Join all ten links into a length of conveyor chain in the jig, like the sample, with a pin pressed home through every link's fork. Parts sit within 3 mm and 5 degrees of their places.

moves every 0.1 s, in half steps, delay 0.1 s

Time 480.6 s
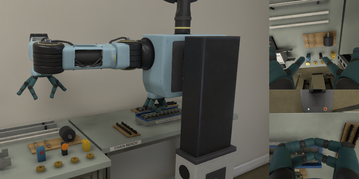C513 R526605563500600500415500447000t519495608i519505608m481505608r481495608e587546609 L403570515500600500590500543112t519592615i519408615m481468631r481531632e435524446

R541460504t500488517i500511518m500511518r500489518
R562450511t500463525i500547525m500547525r500453525
R572452519t500442519i500560519m500559519r500440519
R576460523e584464505
R562472520m500529498r500471498
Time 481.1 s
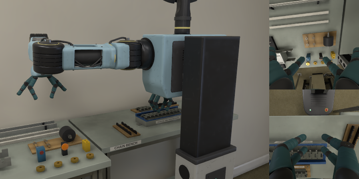C513 R533599564499600500415499447035t519474629i519526630m481526629r481475630e596542610 L403570515500600500590500543112t519592615i519408615m481468631r481531632e435524446

R538484514t500490498
hold
Rt500498499
hold
hold
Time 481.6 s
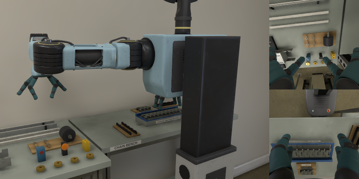C513 R542595567500600500415499447112t518434631i519565632m481566631r481434632e605538610 L403570515500600500590500543112t519592615i519408615m481468631r481531632e435524446

hold
hold
hold
hold
hold
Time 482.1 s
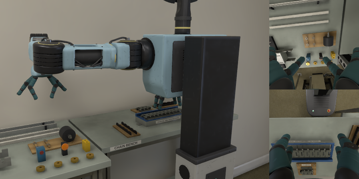C513 R542595567500600500415500447112t518434631i519565632m481566631r481434632e605538610 L403570515500600500590500543112t519592615i519408615m481468631r481531632e435524446

hold
hold
hold
hold
hold
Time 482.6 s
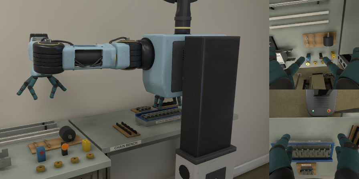C513 R542595567500600500415500447112t518434631i519565632m481566631r481434632e605538610 L403570515500600500590500543112t519592615i519408615m481468631r481531632e435524446

done
